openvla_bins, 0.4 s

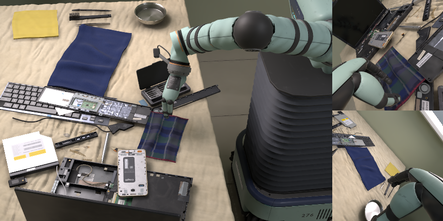R 69 -445 1657, -3 69 72, -99 6 -10, 81, tips 13 -10 103, 18 89 104, 3 90 105. L 7 2 1574, -3 70 72, 24 -69 68, 13, tips 12 -22 105, 13 -57 105, 5 -37 62. Camera 1171, 3 -69 -72

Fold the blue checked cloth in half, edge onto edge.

128 128 128 128 128 128 255 128 128 128 128 128 128 128 128 128 126 141 142 128 128 127 40 128 128 128 128 128 128 128 128 128
